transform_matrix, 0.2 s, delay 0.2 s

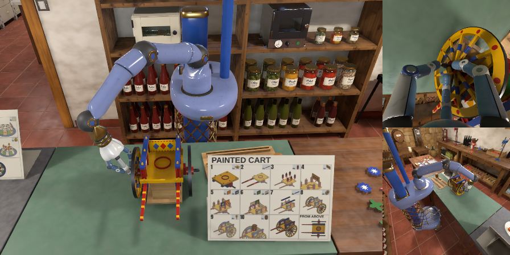R 528 -291 126, -1 39 -92, -1 92 39, 27, tips 0 -22 146, 19 11 146, -18 11 147. Base. Camera 1361 -47 937, -80 1 -60, 3 100 -2
matrix: -1.000 -0.005 -0.006 0.528 -0.008 0.919 0.393 -0.291 0.004 0.393 -0.919 0.126; gripper: 0.027; thumb: 0.000 -0.022 0.146; index: 0.019 0.011 0.146; middle: -0.018 0.011 0.147
base: 0.000 0.000 0.000

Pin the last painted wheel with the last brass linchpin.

matrix: -1.000 -0.006 -0.005 0.523 -0.007 0.920 0.392 -0.291 0.002 0.392 -0.920 0.125; gripper: 0.028; middle: -0.019 0.011 0.147
